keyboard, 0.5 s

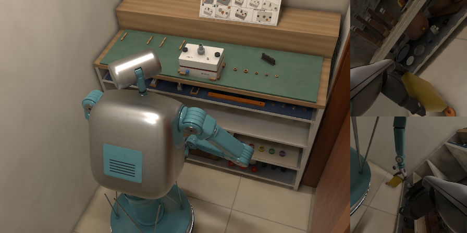R -148 1570 1121, -7 100 5, -78 -9 62, 26, tips 15 26 125, 21 67 125, 4 67 125. L -478 1819 1314, -12 99 8, -36 3 -93, 96, tips 15 8 124, 21 -104 124, 4 -104 127. Base. Camera 1984, -8 74 66, 99 10 0

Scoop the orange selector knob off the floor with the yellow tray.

R> x1 L> f1 w2 x14
